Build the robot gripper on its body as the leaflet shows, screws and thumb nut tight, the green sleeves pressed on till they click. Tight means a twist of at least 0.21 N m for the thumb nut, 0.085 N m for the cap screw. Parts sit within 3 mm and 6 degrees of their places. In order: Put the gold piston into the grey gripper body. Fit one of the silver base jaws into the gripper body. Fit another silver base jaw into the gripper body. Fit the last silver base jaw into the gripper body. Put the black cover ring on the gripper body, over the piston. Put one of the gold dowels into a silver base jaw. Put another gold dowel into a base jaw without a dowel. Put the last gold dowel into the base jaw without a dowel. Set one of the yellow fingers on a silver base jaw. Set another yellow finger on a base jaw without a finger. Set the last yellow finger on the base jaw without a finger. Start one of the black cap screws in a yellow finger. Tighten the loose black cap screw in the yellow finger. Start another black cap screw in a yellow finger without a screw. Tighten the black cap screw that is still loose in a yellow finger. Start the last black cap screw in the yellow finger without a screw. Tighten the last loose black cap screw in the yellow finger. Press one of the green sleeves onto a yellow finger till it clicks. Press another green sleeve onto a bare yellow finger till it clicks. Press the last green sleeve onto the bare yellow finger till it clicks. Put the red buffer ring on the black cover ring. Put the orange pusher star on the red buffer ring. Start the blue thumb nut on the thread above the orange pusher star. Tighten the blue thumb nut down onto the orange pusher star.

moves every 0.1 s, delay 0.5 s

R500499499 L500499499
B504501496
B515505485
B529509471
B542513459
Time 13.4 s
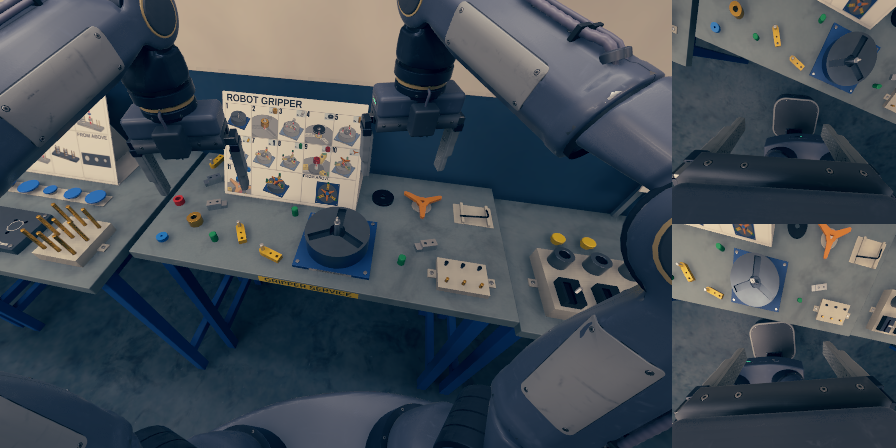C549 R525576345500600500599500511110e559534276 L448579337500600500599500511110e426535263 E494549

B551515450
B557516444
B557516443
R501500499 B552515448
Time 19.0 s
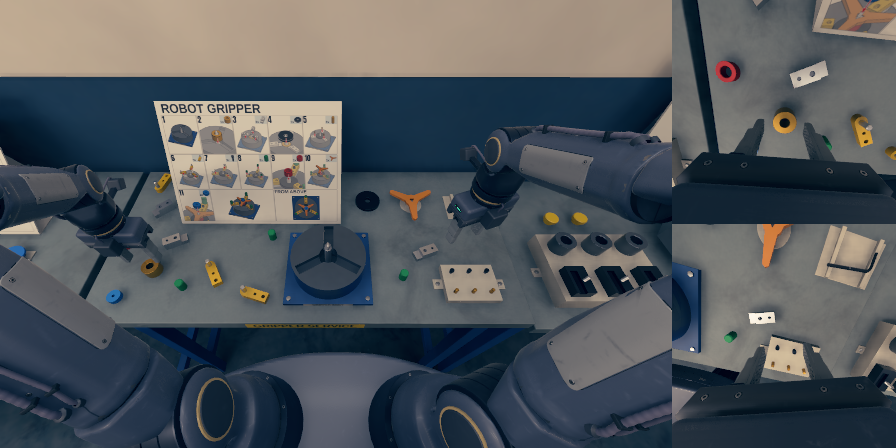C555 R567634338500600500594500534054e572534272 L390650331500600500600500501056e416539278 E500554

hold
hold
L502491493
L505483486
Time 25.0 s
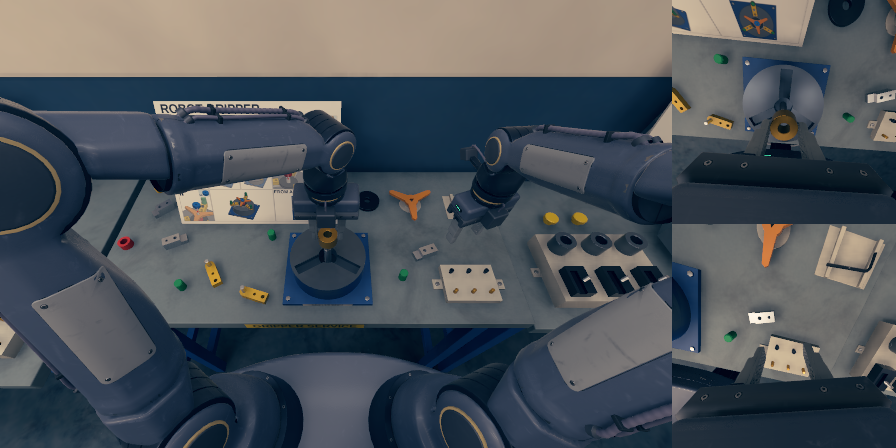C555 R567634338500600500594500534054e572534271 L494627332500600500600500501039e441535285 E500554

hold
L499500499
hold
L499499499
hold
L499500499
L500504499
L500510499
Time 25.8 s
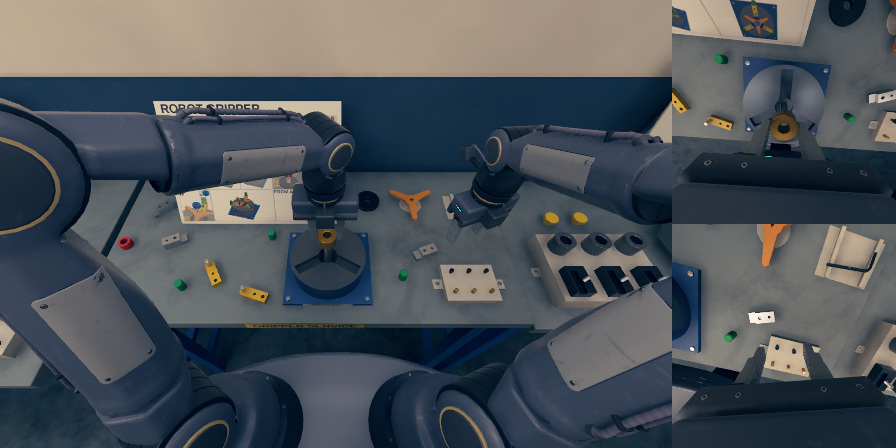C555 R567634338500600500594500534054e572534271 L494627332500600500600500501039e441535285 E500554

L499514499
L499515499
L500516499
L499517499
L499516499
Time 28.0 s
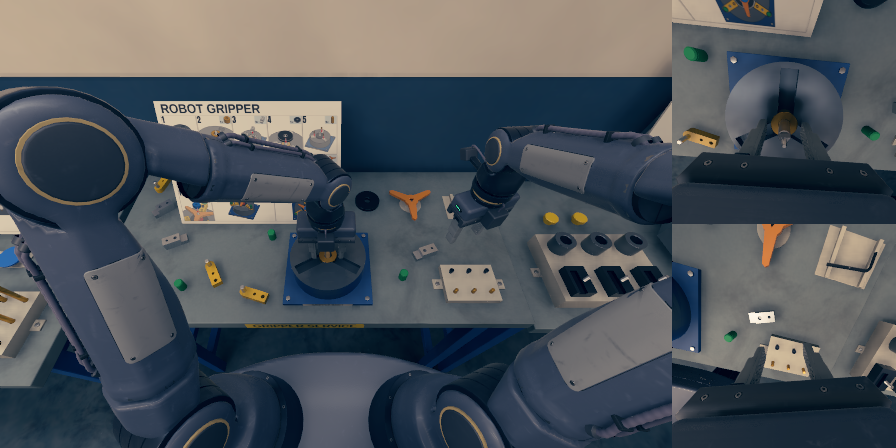C555 R567634338500600500594500534054e572534271 L494646332500600500600500501048e446539293 E500554

L478458503500507500490
L464470505500512500500
L454487507500515500500
L447500508500517500500
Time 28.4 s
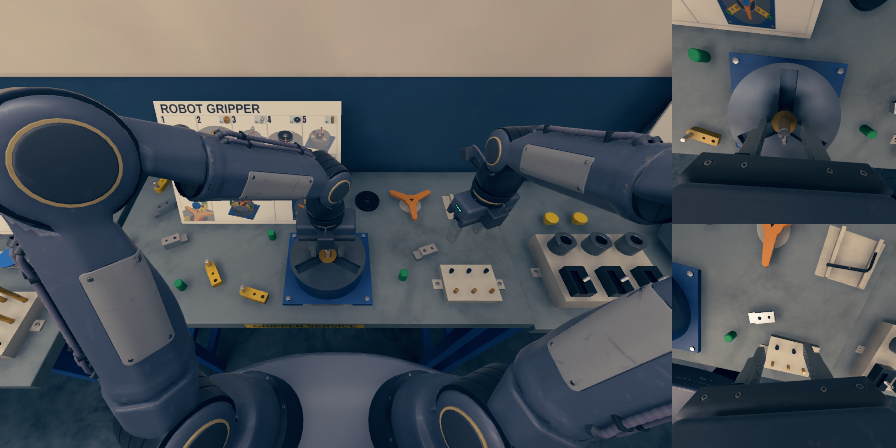C555 R567634338500600500594500534054e572534271 L494642332500600500600500501048e446538292 E500554

L447507508500517501500
L449510508500517501500
L448511508500518501500
L447511508500518500500
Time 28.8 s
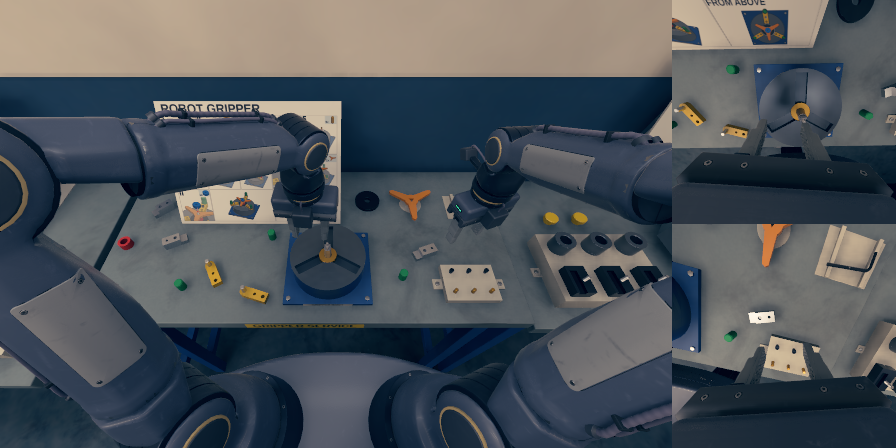C555 R567634338500600500594500534054e572534271 L483628334501600500599500487048e436535283 E500554

L448511508501517500500
L447511509501517501500
L449511508500517501500
L448511508500518500500
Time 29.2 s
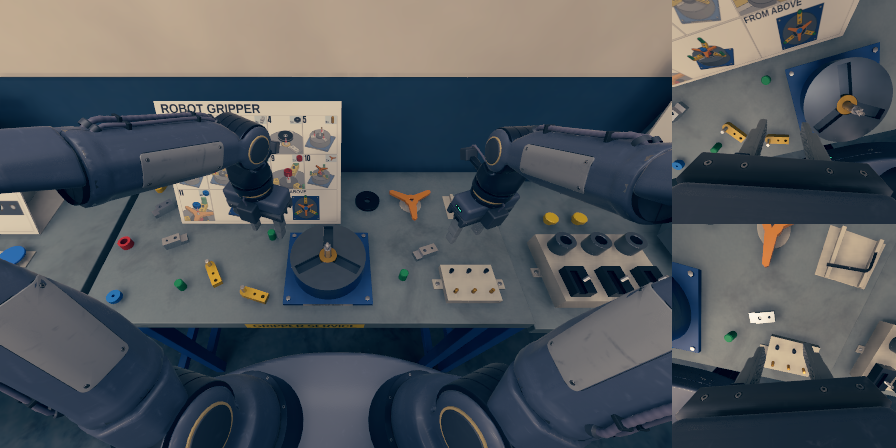C555 R567634338500600500594500534054e572534271 L461631338500600500593500463041e427535278 E500554

L449511508501518500500
L448511508501518501500
L448511508500518501500
L450510509500517500500
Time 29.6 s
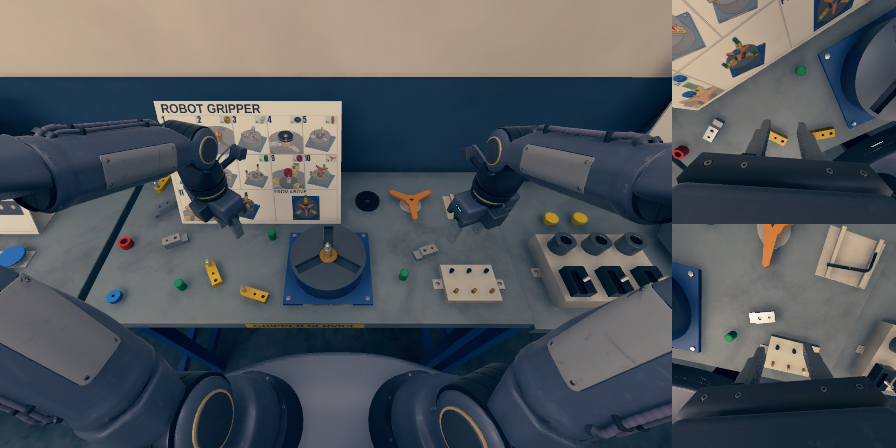C555 R567634338500600500594500534054e572534271 L438636342500600500580500440038e422537276 E500554

L451511508500516500500
L461515505501513501500
L476517503501508501500
L490513501500504501500
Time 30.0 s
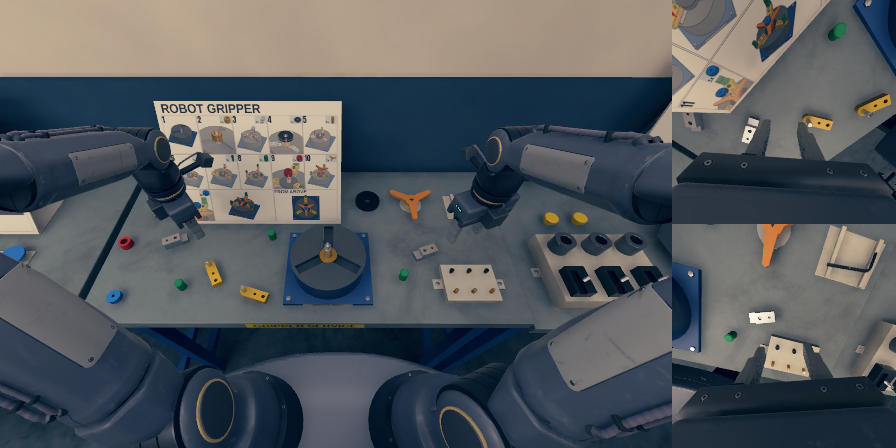C555 R567634338500600500594500534054e572534271 L416641345500600500562500421038e417539279 E500554

L498506500
L501502499
hold
hold
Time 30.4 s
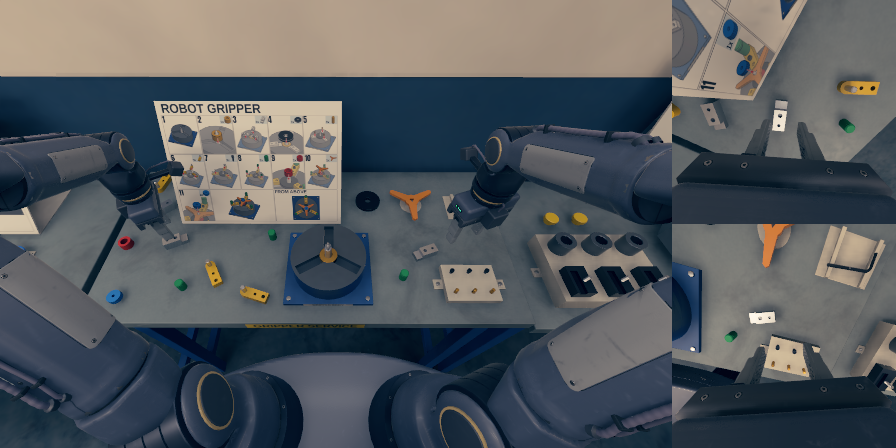C555 R567634338500600500594500534054e572534271 L398647348501600500544500410038e411544283 E500554

hold
hold
hold
L501499499
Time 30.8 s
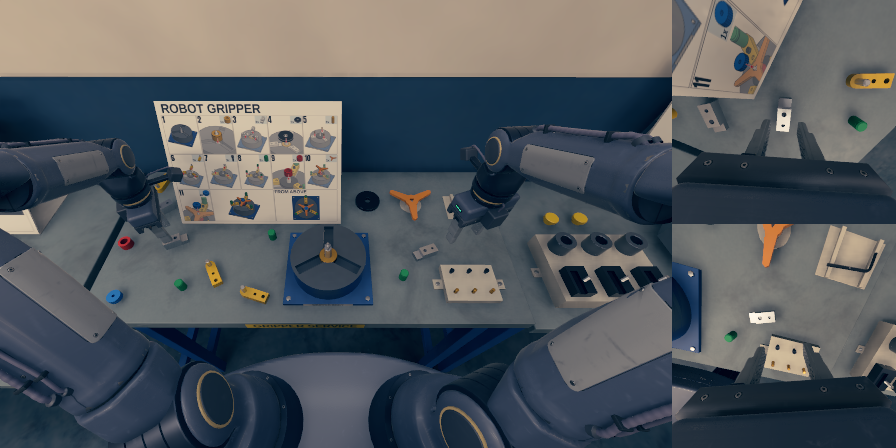C555 R567634338500600500594500534054e572534271 L397650349500600500542500409038e409546286 E500554

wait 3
L500509500
L500518500
L499521499
L500516499
L500508499
hold
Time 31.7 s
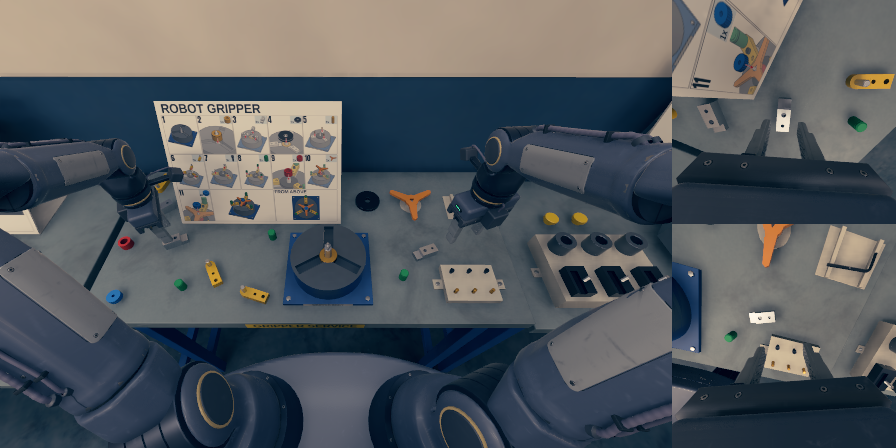C555 R567634338500600500594500534054e572534271 L397650349500600500543500409038e410546286 E500554

hold
L501499499501500500462
hold
hold
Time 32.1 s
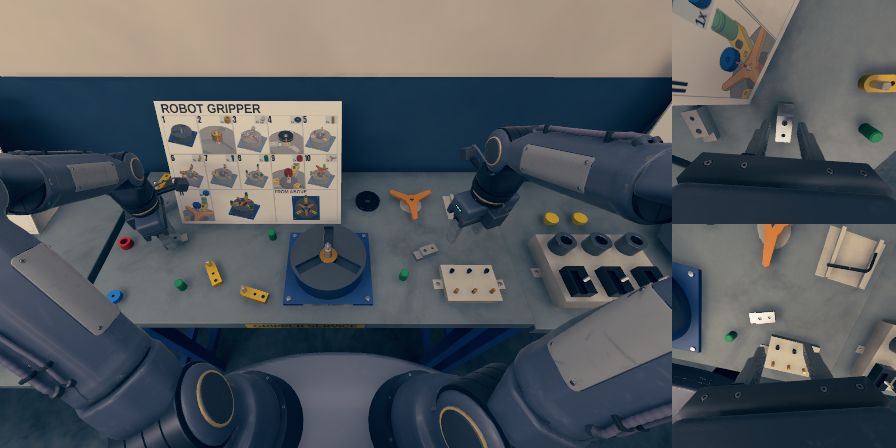C555 R567634338500600500594500534054e572534271 L397658349500600500543500410038e408549289 E500554

hold
hold
hold
hold
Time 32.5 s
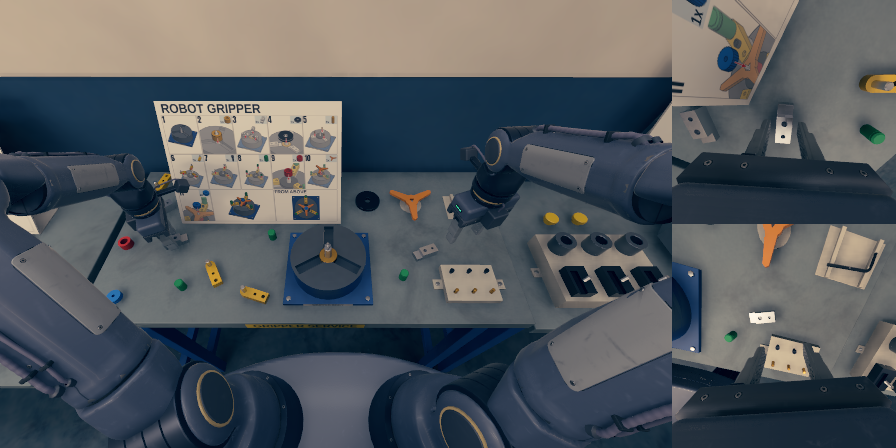C555 R567634338500600500594500534054e572534271 L397658349500600500543500410038e408549290 E500554

hold
L503484499
L509469497
L524464492500500500500
L540471487499499500500
L551479486
L554488485500498500500
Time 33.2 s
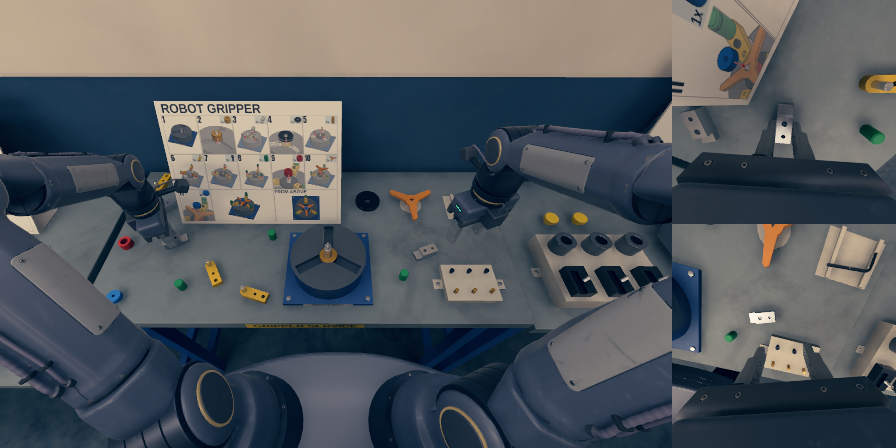C555 R567634338500600500594500534054e572534271 L397658349500600500543500410021e408549290 E500554

L554493484
L554493484500498499500
L555493484
L556493484500498500500
